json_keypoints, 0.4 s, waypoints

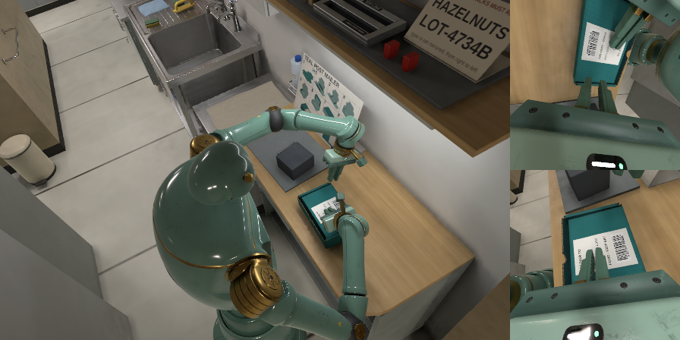R 395 44 84, -1 77 -64, 100 3 3, 4. L 455 125 159, -33 -10 -94, -94 -4 33, 14. Base. Camera 71 -570 1212, 10 63 -77, 93 -34 -16
{"right": {"points": [395.3, -48.3, 161.2, 382.5, 43.5, 84.0, 406.9, 44.3, 84.8]}, "left": {"points": [494.3, 136.3, 271.9, 438.7, 124.2, 164.9, 470.7, 125.5, 153.5]}, "base": [0.0, 0.0, 0.000]}

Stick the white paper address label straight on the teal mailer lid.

{"right": {"points": [401.4, -38.7, 163.5, 361.8, 51.6, 82.9, 447.0, 54.6, 89.8]}, "left": {"points": [491.2, 207.9, 315.6, 434.9, 195.8, 209.0, 466.8, 197.1, 197.4]}, "base": [-0.1, 0.2, 0.001]}
